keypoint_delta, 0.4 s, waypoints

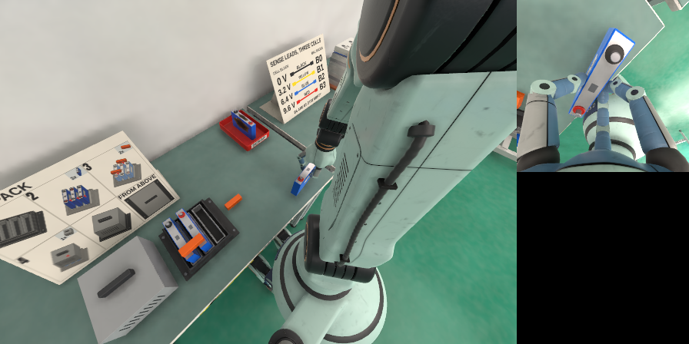R 195 540 343, 0 100 -1, 78 -1 -63, 14, tips 0 -34 146, 5 3 145, -5 3 145. Base. Camera 650, 0 84 54, 100 0 0

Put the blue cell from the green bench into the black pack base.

R375465476482500490517500511t500528488i470483472m529483473 B500500500
